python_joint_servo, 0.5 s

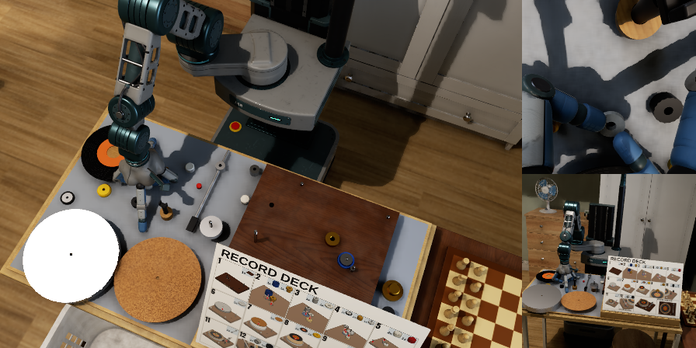R joints 62 -63 28 122 0 30 67, 466 -142 764, 0 -1 -100, 41 -91 1, 18, tips 0 -18 127, 126 0 136, 0 20 128, -126 0 136. Torso joints 529. Base. Camera 907 370 2053, -41 -18 -89, -42 91 1
arm.servo_j([1.087, -1.107, 0.490, 2.131, 0.006, 0.518, 1.168])
arm.gripper.move(0.018)
arm.move_thumb(0.000, -0.018, 0.127)
arm.move_index(0.126, 0.000, 0.136)
arm.move_middle(0.000, 0.020, 0.128)
arm.move_ring(-0.126, 0.000, 0.136)
torso.move(0.529)
base.move(0.000, 0.000, 0.000)

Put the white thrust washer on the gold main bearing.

arm.servo_j([1.082, -1.105, 0.407, 2.141, 0.004, 0.591, 1.172])
arm.gripper.move(0.003)
arm.move_thumb(0.000, -0.015, 0.126)
arm.move_index(0.115, 0.000, 0.146)
arm.move_middle(0.000, 0.017, 0.126)
arm.move_ring(-0.115, 0.000, 0.146)
